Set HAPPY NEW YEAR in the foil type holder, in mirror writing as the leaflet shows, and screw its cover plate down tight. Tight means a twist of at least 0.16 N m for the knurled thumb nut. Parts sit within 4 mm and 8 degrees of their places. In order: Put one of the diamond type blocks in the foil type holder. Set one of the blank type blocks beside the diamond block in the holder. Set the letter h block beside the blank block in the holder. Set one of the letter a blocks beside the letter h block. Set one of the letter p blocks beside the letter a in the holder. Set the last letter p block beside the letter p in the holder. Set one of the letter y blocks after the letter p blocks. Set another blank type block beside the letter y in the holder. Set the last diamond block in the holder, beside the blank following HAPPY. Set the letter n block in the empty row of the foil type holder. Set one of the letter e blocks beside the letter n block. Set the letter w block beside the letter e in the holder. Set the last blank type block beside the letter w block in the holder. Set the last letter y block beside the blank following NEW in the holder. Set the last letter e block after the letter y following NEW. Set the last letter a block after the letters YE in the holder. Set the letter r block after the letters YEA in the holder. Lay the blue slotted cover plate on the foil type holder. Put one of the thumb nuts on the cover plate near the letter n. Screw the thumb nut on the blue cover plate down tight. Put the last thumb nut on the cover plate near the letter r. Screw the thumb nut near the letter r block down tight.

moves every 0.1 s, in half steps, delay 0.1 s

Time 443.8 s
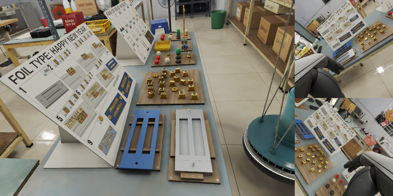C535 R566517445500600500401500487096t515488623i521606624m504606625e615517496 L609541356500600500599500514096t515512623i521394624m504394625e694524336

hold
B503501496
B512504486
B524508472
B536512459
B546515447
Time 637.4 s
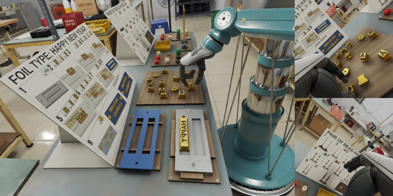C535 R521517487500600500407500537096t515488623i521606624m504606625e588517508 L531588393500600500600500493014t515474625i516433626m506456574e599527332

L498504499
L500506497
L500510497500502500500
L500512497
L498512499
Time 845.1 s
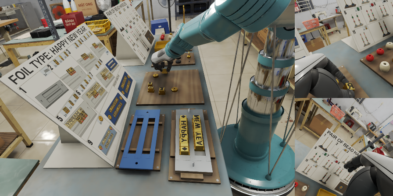C535 R521517487500600500407500537096t515488623i521606624m504606625e588517508 L509591430514587547596499473006t515468625i516440626m506456566e547517339

L498504493524500495500
L496506492524500495500
L496506492523498492500
L498504493523498492500
L498506496521500496500
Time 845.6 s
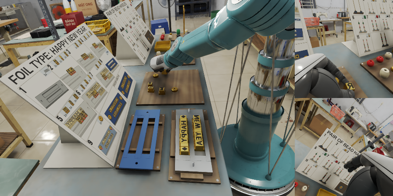C535 R521517487500600500407500537096t515488623i521606624m504606625e588517508 L509591428519574565596499473006t516469625i516440626m506456566e552519337

L498506496518500496500
L500504497514500495500
L500504497510500497500
L498504499507500498500
hold
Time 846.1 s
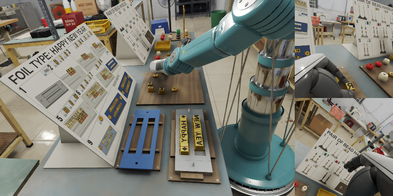C535 R521517487500600500407500537096t515488623i521606624m504606625e588517508 L508592428521565573596499473006t516469625i516440626m506456566e554520337

hold
Lt500493498i501506498
L502502501502500501500t500497499i500502499
Lt500501500i500499500
Li500499500
Lt500502500i500499500
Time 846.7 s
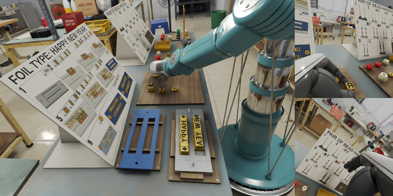C535 R521517487500600500407500537096t515488623i521606624m504606625e588517508 L508592428521564574596499473007t516469625i515439626m506456566e555521338

Lt500503500i500498500
Lt500505500i499495500
Lt500505500i500493500m500501503
Lm500501504
Lt500501500i500497500m500500503
Lm500500502
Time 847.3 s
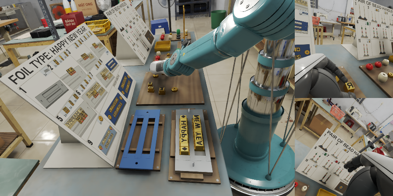C535 R521517487500600500407500537096t515488623i521606624m504606625e588517508 L509592428521564574596499473016t515475625i515432626m506457568e555521338

Lm500500502
Lm500500502
L500498500497500500500m500500502
L499498502492500501500m500500502
L499496502488500503500m500500502
L502496501481500506500m500500502
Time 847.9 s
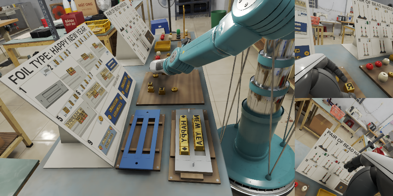C535 R521517487500600500407500537096t515488623i521606624m504606625e588517508 L508592428521567571596499473017t515475625i515431626m506457572e554520338

L502494501474500508500
L502494504471500508500
L504494505468502509500e466480505
L502494507466502509500
L502494507466500509500
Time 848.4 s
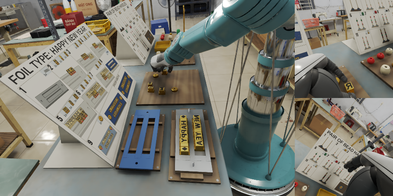C535 R521517487500600500407500537096t515488623i521606624m504606625e588517508 L509591428515584552596500473017t515475625i515431626m506457574e549517337

L505494506467500510500
L505496506467502510500
L502498507466502509500
L501498508466502509500
L501498506466500509500e480502540
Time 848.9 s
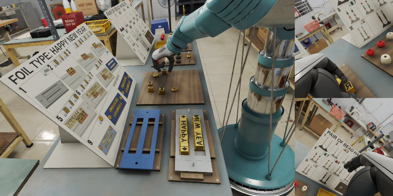C535 R521517487500600500407500537096t515488623i521606624m504606625e588517508 L509590429506598521596500472017t515475625i515431626m506457574e543516345

L502498504470500507500
L502498504475500506500
L502500504484500505500
L500500503488502503500
L502500501493500502500
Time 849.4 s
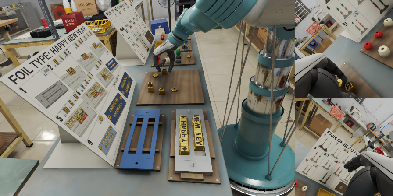C535 R521517487500600500407500537096t515488623i521606624m504606625e588517508 L509590429501600502596500472017t515475625i515431626m506457574e540517352

hold
L500500500500500500500
hold
Lt500499500i500502500
hold
L499500502
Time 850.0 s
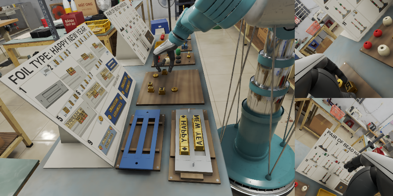C535 R521517487500600500407500537096t515488623i521606624m504606625e588517508 L509590429500600500596500472016t515475625i515432626m506457574e540517353

L499502504500498500500
L498504506500496500500
hold
L499504502
hold
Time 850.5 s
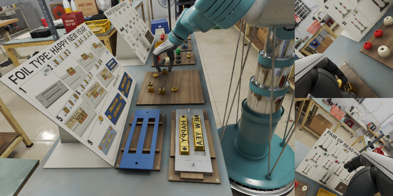C535 R521517487500600500407500537096t515488623i521606624m504606625e588517508 L509591430500600500596500473015t515474625i516432626m506457574e540518354

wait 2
Lt500498500i500503500
Lt500494500i500506500
Li500506500
Lt499495500i500507500
Lt499495500i500507500
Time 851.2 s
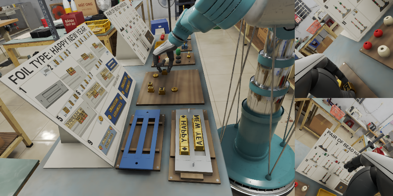C535 R521517487500600500407500537096t515488623i521606624m504606625e588517508 L509591430500600500596500473008t516470625i516438626m506457574e540518354

Lt500498499i500503499
Lt501494498i501506498m500500499
Lt501492497i501507497m500500497
Lt501491498i501508498
Lm500500497
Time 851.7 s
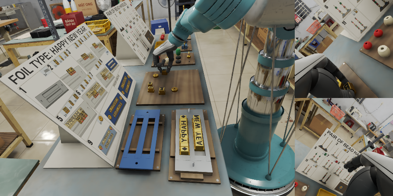C535 R521517487500600500407500537096t515488623i521606624m504606625e588517508 L509591430500600500596500473006t515468624i515440626m506457572e540518354

Lm500500497
Lm500500497
hold
Lm500500497
hold
Lt501493498i501507498m500500498
Lt500497499i500503499m500500501
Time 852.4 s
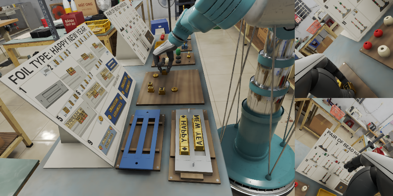C535 R521517487500600500407500537096t515488623i521606624m504606625e588517508 L509591430500600500596500473006t515468625i515440626m506456566e540518354

Lt500501500i500499500
Lt500501500
Lt500502500i500498500
Lt500502500i500498500
Lt500504500i499495500m500500501
Lt500503500m500500502
Lt500501500m500500502
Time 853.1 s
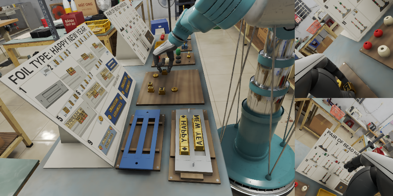C535 R521517487500600500407500537096t515488623i521606624m504606625e588517508 L509591430500600500596500473011t515472625i515437626m506456568e540518354

Li500499499m500500502
Lt500499499m500500502
Lt500499500m500500502
Lm500500502
L500502500m500500502
L500504500t500498500i500501500m500500502
Lt500494500i500504500
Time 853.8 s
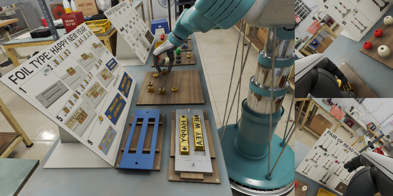C535 R521517487500600500407500537096t515488623i521606624m504606625e588517508 L509591430500600500596500473013t515472625i515434625m507456573e540518354

hold
Lt500494500i500505500
Lt500497500i500505500
Lt500497499i500502499
Lt501493498i501506498m500500498
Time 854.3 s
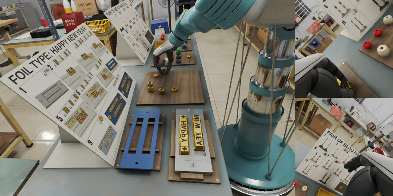C535 R521517487500600500407500537096t515488623i521606624m504606625e588517508 L509591430500600500596500473006t515467625i515438625m507456574e540518354

Lm500500497
Lt501492498i501507498m500500497
Lm500500497
Lm500500497
Lm500500497
hold
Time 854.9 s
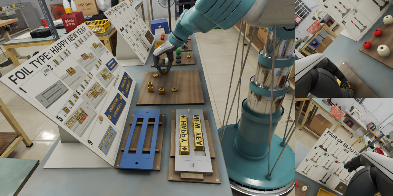C535 R521517487500600500407500537096t515488623i521606624m504606625e588517508 L509592430500600500596500473005t515467625i515438625m507456568e541518354

Lm500500497
hold
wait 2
L500498503
hold
L500496500
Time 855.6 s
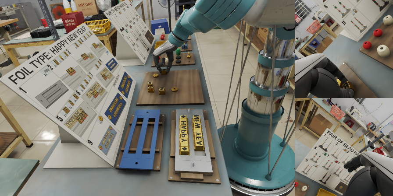C535 R521517487500600500407500537096t515488623i521606624m504606625e588517508 L509591430500600500596500473005t515467625i515438625m507456566e541518355

L500494500
L501494498
L504494495
L507496490
L508496486500498500500
